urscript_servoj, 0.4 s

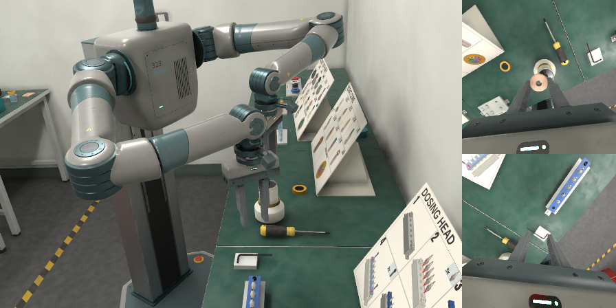R joints 78 43 -82 112 -98 93 -78, 562 -206 168, 0 0 -100, -55 -84 0, 44. L joints 96 21 -104 123 89 -78 111, 452 41 180, 0 1 -100, 17 -99 -1, 45. Torso joints 764. Base. Camera 1086 -921 780, -57 70 -44, 80 60 -9
servoj([1.3651, 0.7445, -1.4303, 1.9487, -1.7164, 1.6222, -1.3696]) # right
rq_move(167) # right
servoj([1.6809, 0.3752, -1.8152, 2.1477, 1.5487, -1.3559, 1.9329]) # left
rq_move(164) # left
set_torso([0.764])
set_base([0.000, 0.000, 0.0000])

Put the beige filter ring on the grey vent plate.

servoj([1.3644, 0.7445, -1.4305, 1.9490, -1.7171, 1.6213, -1.3694]) # right
servoj([1.6712, 0.3158, -1.8204, 2.1107, 1.5361, -1.3392, 1.9479]) # left
rq_move(185) # left
